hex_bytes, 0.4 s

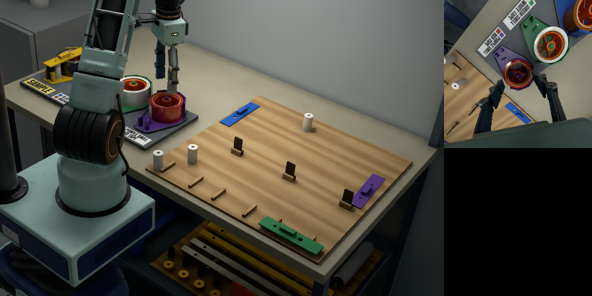R -96 821 1502, -1 100 0, -43 -1 90, 74. Base. Camera 954, 4 57 82, 100 -7 0

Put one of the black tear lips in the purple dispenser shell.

5743408017F17FCA9B8AD800800800
